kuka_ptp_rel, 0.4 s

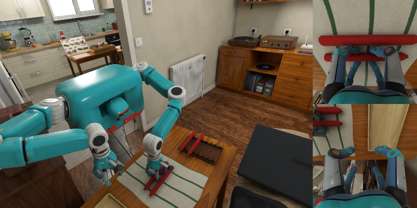R joints 92 72 -88 130 -85 75 27, 353 -238 169, 0 0 -100, -66 -75 0, 63, tips 0 -38 123, 38 0 123, 0 38 123, -38 0 123. L joints 82 11 -87 76 -99 74 42, 414 -41 15, 0 -1 -100, 75 -66 0, 36, tips 0 26 123, 25 0 123, 0 -24 122, -24 0 122. Torso joints 393. Base. Camera 836 -406 758, -61 60 -51, 74 67 -10

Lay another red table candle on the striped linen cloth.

R: GRIP(63.3)
L: PTP_REL {A1 0.03, A2 0.08, A3 0.00, A4 0.28, A5 -0.02, A6 0.04, A7 0.20}
L: GRIP(41.9)
L: SET_thumb({thumb_x 0.0, thumb_y 1.6, thumb_z 0.6})
L: SET_index({index_x 2.1, index_y 0.0, index_z 0.5})
L: SET_middle({middle_x 0.0, middle_y -2.8, middle_z 0.6})
L: SET_ring({ring_x -2.9, ring_y 0.0, ring_z 0.6})
